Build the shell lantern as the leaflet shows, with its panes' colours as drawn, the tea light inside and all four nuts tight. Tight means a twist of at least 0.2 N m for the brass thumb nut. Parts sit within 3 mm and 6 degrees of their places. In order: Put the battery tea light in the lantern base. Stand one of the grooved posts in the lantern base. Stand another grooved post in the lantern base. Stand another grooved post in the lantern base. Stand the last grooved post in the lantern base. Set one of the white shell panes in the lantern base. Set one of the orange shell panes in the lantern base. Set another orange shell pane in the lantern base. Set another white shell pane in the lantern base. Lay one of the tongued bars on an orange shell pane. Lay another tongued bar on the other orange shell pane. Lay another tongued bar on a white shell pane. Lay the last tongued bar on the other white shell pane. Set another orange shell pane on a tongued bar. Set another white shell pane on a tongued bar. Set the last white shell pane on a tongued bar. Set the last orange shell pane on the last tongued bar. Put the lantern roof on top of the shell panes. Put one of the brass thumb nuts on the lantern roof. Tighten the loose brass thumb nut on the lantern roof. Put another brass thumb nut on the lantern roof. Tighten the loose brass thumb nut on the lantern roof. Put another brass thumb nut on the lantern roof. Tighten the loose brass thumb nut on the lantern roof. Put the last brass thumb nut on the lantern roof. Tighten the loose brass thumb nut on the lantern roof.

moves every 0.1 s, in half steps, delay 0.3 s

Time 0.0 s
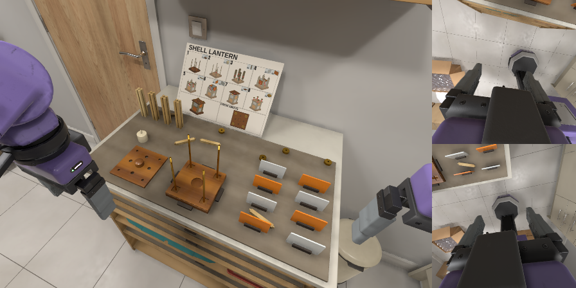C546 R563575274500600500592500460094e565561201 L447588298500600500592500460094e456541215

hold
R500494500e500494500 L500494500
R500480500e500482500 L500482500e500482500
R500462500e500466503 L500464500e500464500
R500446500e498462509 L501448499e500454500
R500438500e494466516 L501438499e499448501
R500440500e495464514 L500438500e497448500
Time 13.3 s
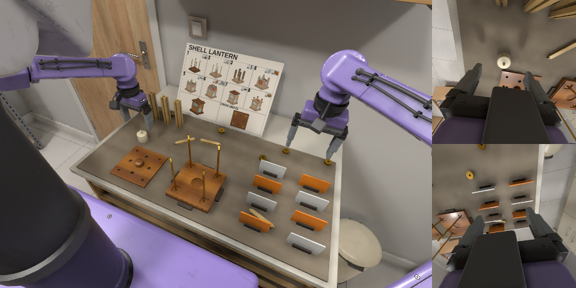C546 R567607350500600500592500460094e582549267 L434635405500600500591500459091e378560347

L499516501
hold
hold
hold
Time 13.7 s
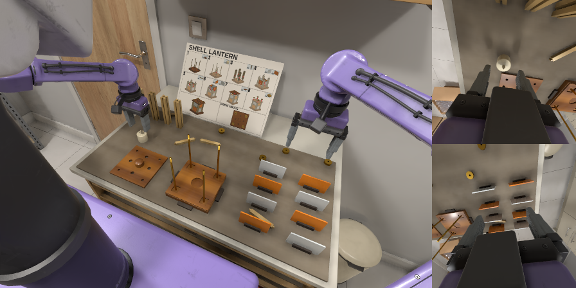C546 R567607350500600500592500460094e582549268 L434640405500600500591500459058e378561348

hold
L500512500
L500526500499500499500
L499542499
L497546500
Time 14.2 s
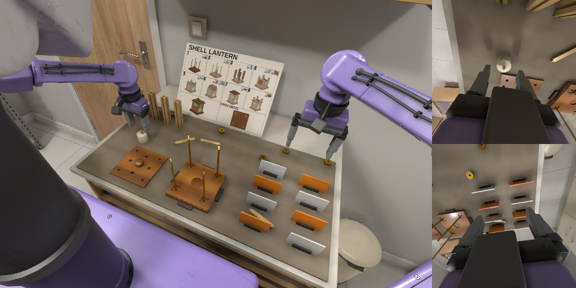C546 R567607350500600500592500460094e582549268 L434640405500600500591500459058e378561348

L497544500
L499534499e499516507
L500520500e496514504
L501508499e496508502
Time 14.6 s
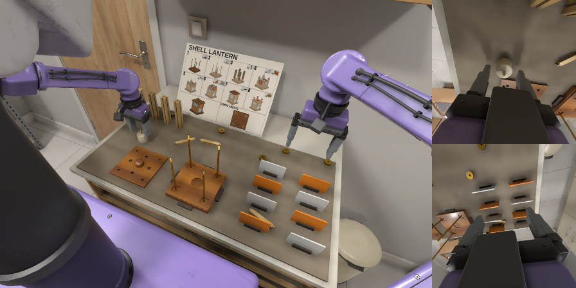C546 R567607350500600500592500460094e582549267 L433648405500600499591499459058e379563349

L500502500
L499500499500500500460
L500500500500500500460
L500500500500500500460
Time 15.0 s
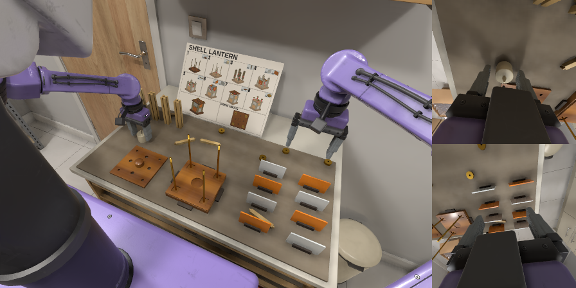C546 R567607350500600500592500460094e582549267 L433651405500600499591499459058e378565350

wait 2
L500500500500500500460
L500500500500500500490
L500498500500500500490
L500496500500500500490
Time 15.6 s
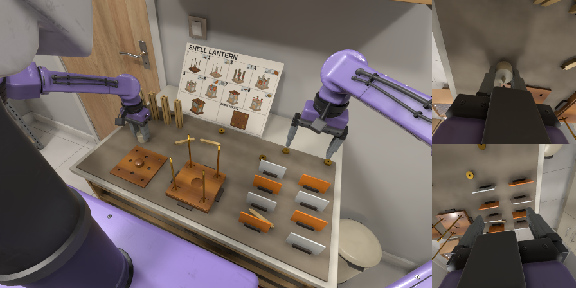C546 R567607350500600500592500460094e582549268 L433651405500600499591499459037e378565350

L501480499
L504460496
L519438482
L537426466
L556420448e512458481
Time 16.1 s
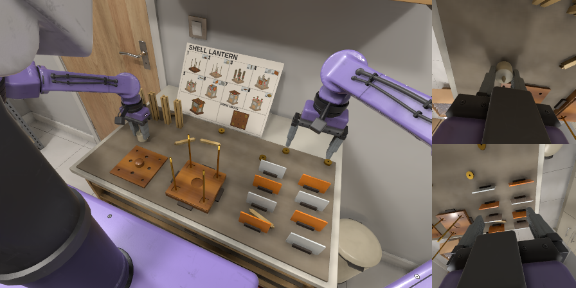C546 R567607350500600500592500460094e582549268 L433649405500600499591499459036e378565350

L568420435e517456481
L575420430e523452481
L577418427e530446479
L577418427e537446477
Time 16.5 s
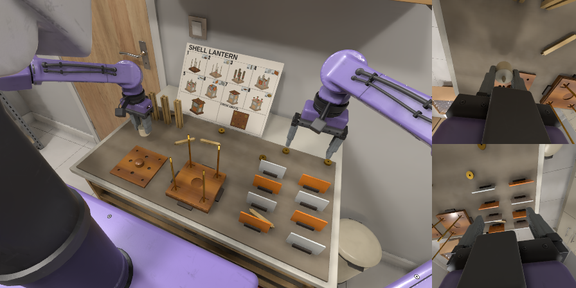C546 R567607350500600500592500460094e582549268 L441636398500600500591500459036e379558347

L577420427e541446475
L579422428e546448477
L580424427e550450475
L576426428e548454474
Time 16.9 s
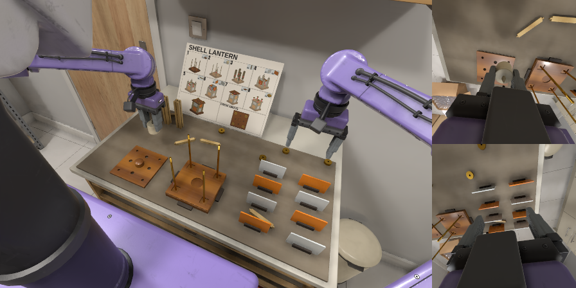C546 R567607350500600500592500460094e582549268 L454621385500600500591500459036e384549343

L569432433e545460474
L554448446e536470478
L542468457500500500500e530480484
L542484457
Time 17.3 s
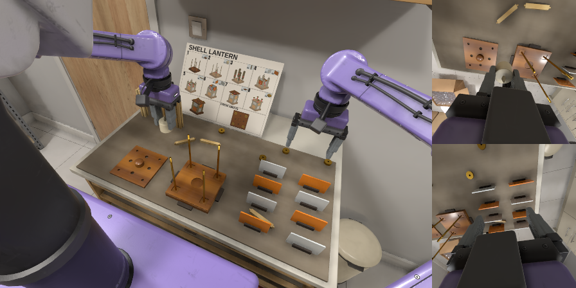C546 R567607350500600500592500460094e582549268 L468607372500600500591500459036e393540338

L553492448
L565502437
L572510433
L561526445e548492501
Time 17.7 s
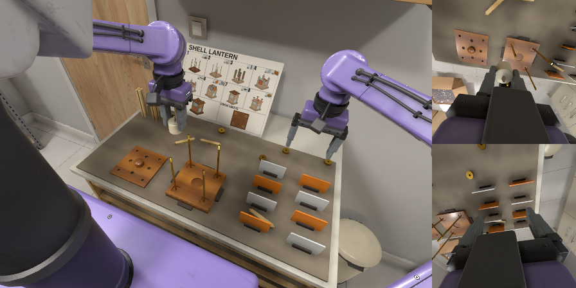C546 R567607350500600500592500460094e582549268 L477601363500600500591500459036e399535334

L542544463
L520572483
L507592498
L500604503e520520532
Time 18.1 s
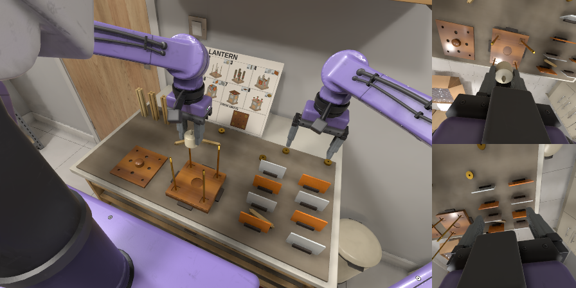C546 R567607350500600500592500460094e582549268 L489604352499600500591501459036e409531332

L497606503e521524533
L497606500e527524533
L497604500e534524531
L500590500
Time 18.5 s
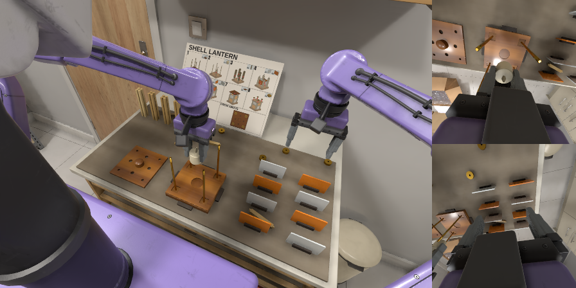C546 R567607350500600500592500460094e582549267 L491621351499600500591500459036e414533336

L500572500
L501550499
L500534497
hold
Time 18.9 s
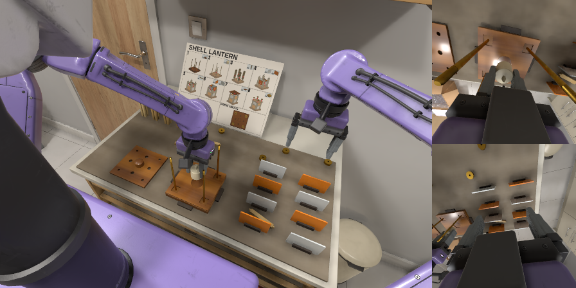C546 R567607350500600500592500460094e582549267 L491639351499600500591500459036e421538342

L500506500
hold
hold
L497504497501500499500
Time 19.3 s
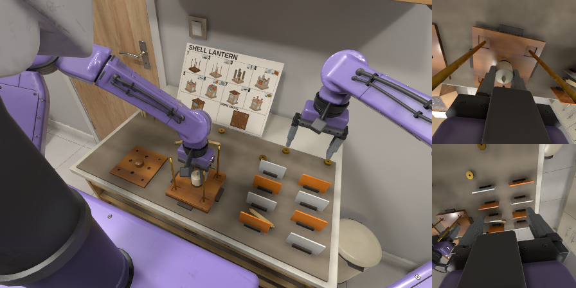C546 R567607350500600500592500460094e582549267 L491645351500600500591500459036e424539343

L497508494
L497510494
L499510499
L500510500
L500510500
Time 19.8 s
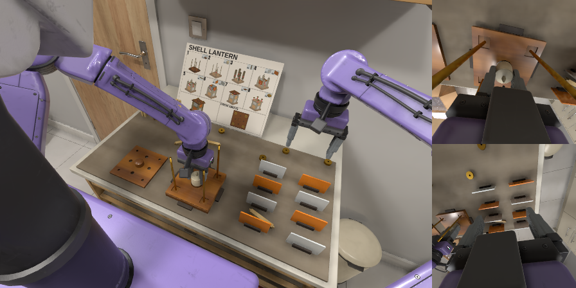C546 R567607350500600500592500460094e582549267 L491645351500600500591500459036e424539343

hold
hold
hold
L500502500500500500522
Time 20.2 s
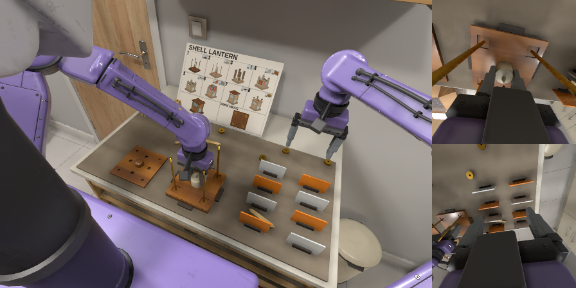C546 R567607350500600500592500460094e582549267 L490647351500600500591500459036e425540343

hold
hold
hold
L500488500
L501470499e483494495
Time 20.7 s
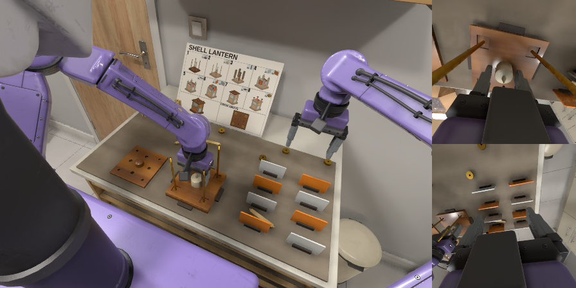C546 R567607350500600500592500460094e582549268 L490648351501600500591500459058e425540344

L500440497e470484486
L498410496e456476477
L500386497e453470468
L503374500e456474465
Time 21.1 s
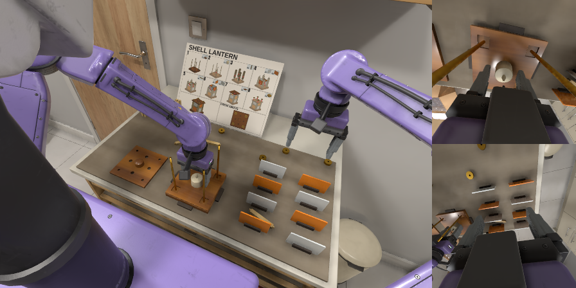C546 R567607350500600500592500460094e582549267 L491646351500600500591500459058e424539343

L504374501500500500482e463476466
L501380501e470480467
L496402510e476486476
L493432523e483494490
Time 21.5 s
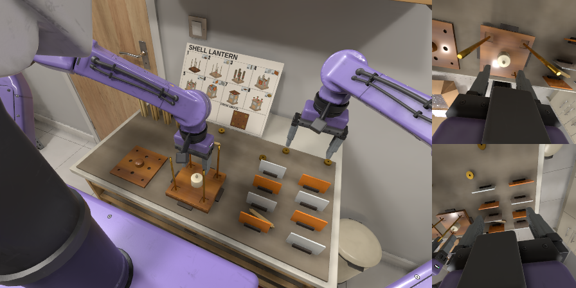C546 R567607350500600500592500460094e582549268 L491627350501600501591499459058e416535338

L485462549e488506508
L478484577e488516522
L471496598e489522530
L468500603e489524533
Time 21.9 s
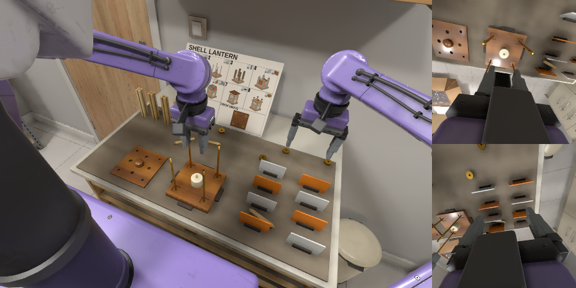C546 R567607350500600500592500460094e582549268 L490608352501600501591499459040e411532333

L468500595e493524531
L474504579
L475508575501500501500
L473514586
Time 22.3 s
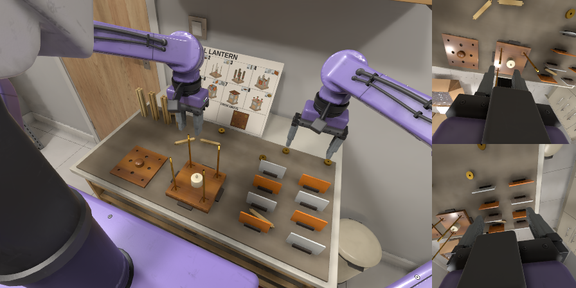C546 R567607350500600500592500460094e582549267 L486606368501600500591499459040e408535338

L468520603
L466524615500500500500e509542543
L463524621e512548546
L463524621
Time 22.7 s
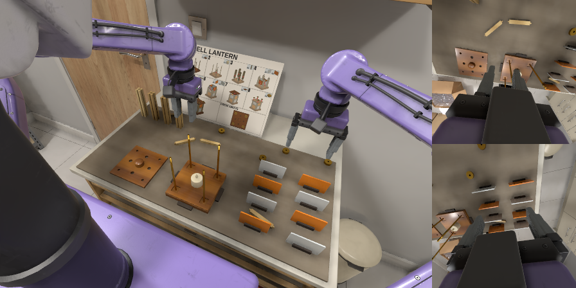C546 R567607350500600500592500460094e582549267 L481607383500600500591500459040e408539343

L465526619
L466526615501500501500
L471526598
L479524570
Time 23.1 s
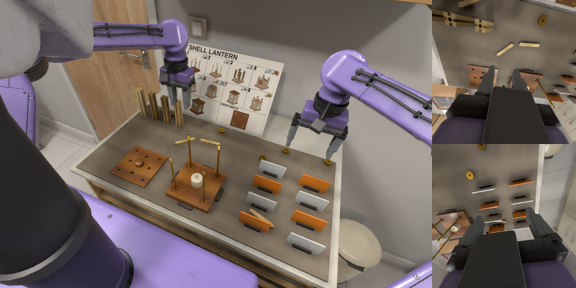C546 R567607350500600500592500460094e582549267 L474612405500600499591499459040e410548351

L489518542
L495508517
L499502504
hold
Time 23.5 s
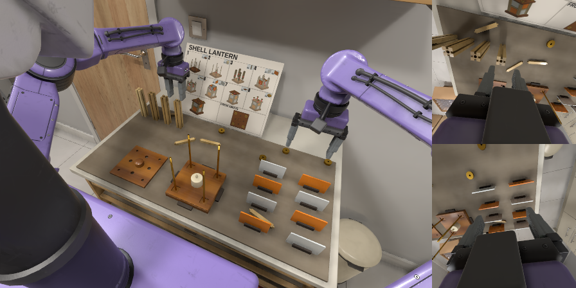C546 R567607350500600500592500460094e582549267 L468616423500600499591500459040e417557358

hold
hold
L501512501
L503524503
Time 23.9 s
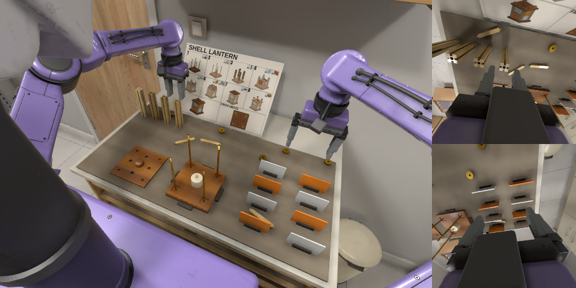C546 R567607350500600500592500460094e582549267 L468618425500600500591500459040e418558358

L503538503
L501542501
L500540500e492516509
L500530500
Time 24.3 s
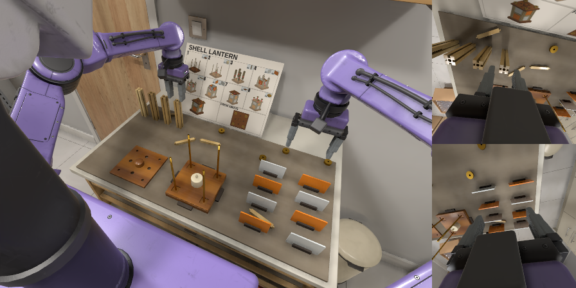C546 R567607350500600500592500460094e582549267 L468620425500600500591500459040e418559359

L500516500
hold
hold
L500500500500500500460
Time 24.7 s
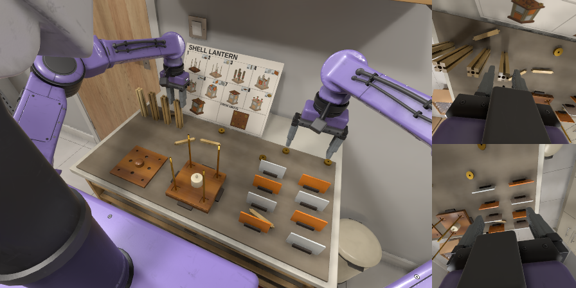C546 R567607350500600500592500460094e582549267 L468627426500600500591500459040e417561360

hold
hold
hold
L499498499
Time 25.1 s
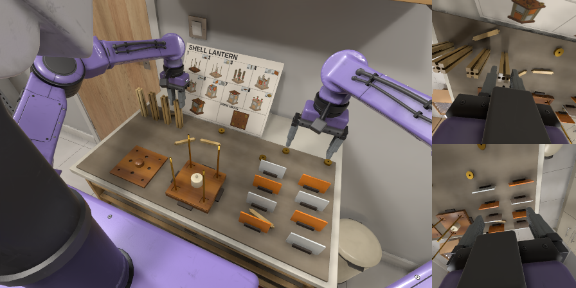C546 R567607350500600500592500460094e582549267 L468627426500600500591500459021e417562360

L500482500
L500460500
L503430494
L504408484
L511402458
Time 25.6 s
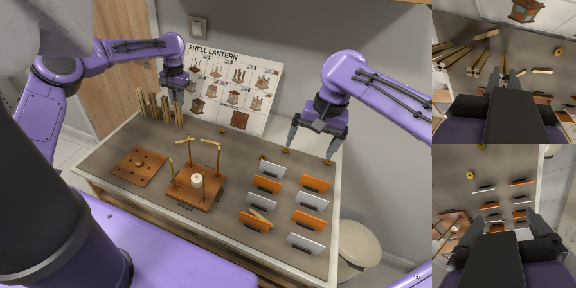C546 R567607350500600500592500460094e582549267 L468626426500600500591500459021e417561360

L517410431
L523422410e468444460
L525426401
L528428398
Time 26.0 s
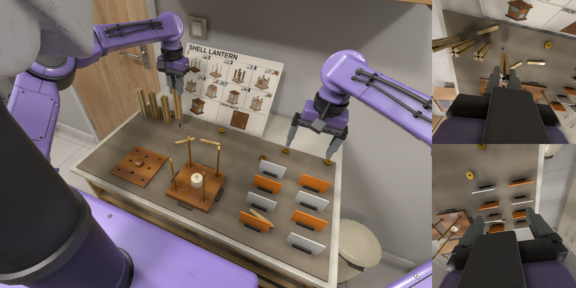C546 R567607350500600500592500460094e582549268 L469610421500600500591500459021e417555357

L529428397
L529428397
L529430397
L528432401e495464452
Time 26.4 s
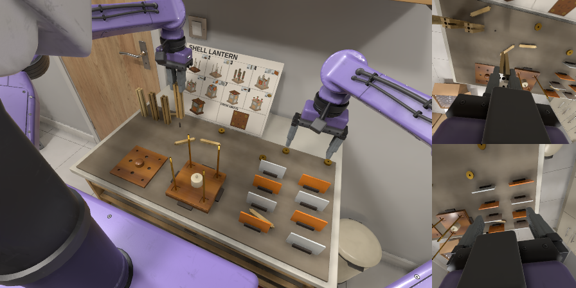C546 R567607350500600500592500460094e582549268 L474596404500600501591500459021e412544349

L525436407
L521452427
L517470443
L516488447
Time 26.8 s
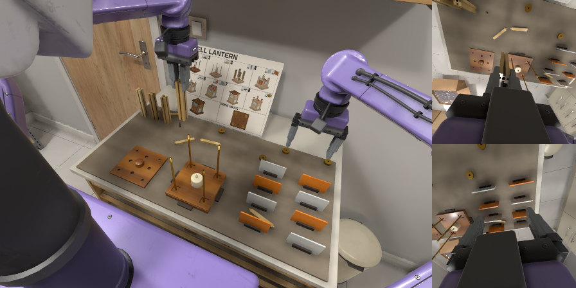C546 R567607350500600500592500460094e582549268 L479583385500600501591500459021e410536339

L517498443
L513510447
L509518460
L505522477
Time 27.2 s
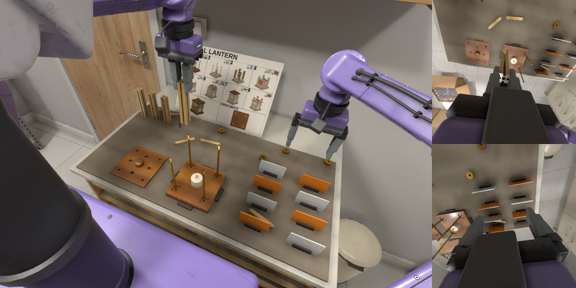C546 R567607350500600500592500460094e582549268 L483578374500600500591500459021e410532333

L501522493
hold
hold
hold
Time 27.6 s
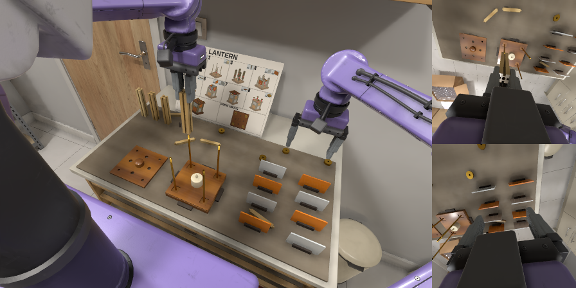C546 R567607350500600500592500460094e582549268 L484581367500600500591500459021e409530330

hold
L500502500
L501506501e496504510
L500512503e498506511
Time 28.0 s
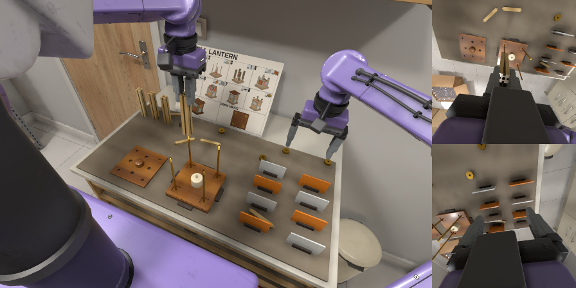C546 R567607350500600500592500460094e582549267 L484583367500600500591500459021e409530330

L501516501
L500524500500502500500
L501534499
L500556500
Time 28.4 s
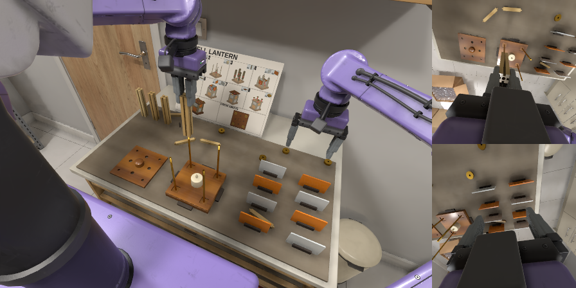C546 R567607350500600500592500460094e582549267 L484584367500600500591500459021e409531332

L497576503
L497590503e494518527
L497594503e497520530
L500596500e503520530
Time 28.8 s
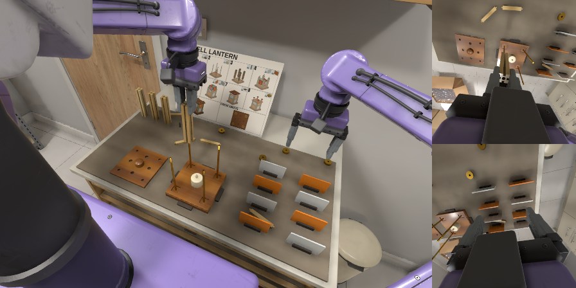C546 R567607350500600500592500460094e582549267 L485592367500600500591500458021e408532333

L500594500e508520527
L500580500e510516522
L500564500e508514518
L500544500
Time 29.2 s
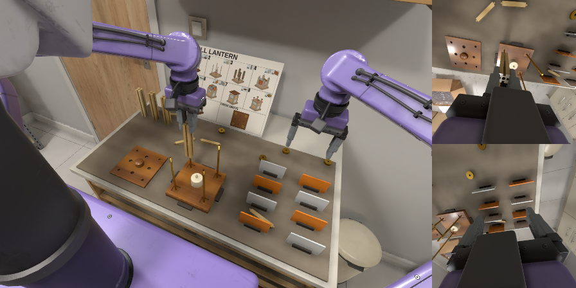C546 R567607350500600500592500460094e582549267 L484609368500600499591500458021e408535338

L500530500
hold
hold
hold
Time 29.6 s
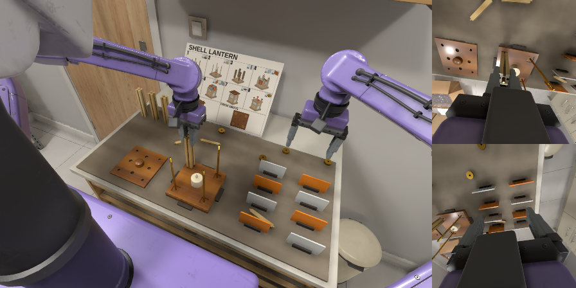C546 R567607350500600500592500460094e582549267 L484621368500600500591500458021e410538342

L503508497
L503512494
L501512496500498500500
L501506499
L500502500
